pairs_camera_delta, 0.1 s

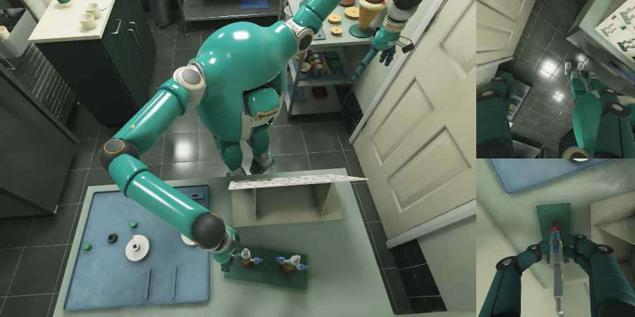R -18 271 715, 19 51 84, 15 -86 49, 19, tips 0 -19 145, 12 17 146, -12 18 147. L 453 -307 842, 3 52 86, -83 49 -26, 126, tips 0 75 145, 12 -74 147, -12 -74 147. Base. Camera 939, -3 -51 -86

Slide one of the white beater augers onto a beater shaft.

R: position x=+0 y=+0 z=+0 grip=+4 thumb thumb_x=+0 thumb_y=-2 thumb_z=+0 index index_x=+0 index_y=+3 index_z=+0 middle middle_x=+0 middle_y=+2 middle_z=+0 | L: position x=+0 y=+0 z=+0 | base forward=+0 left=+0 turn_left=+0.0
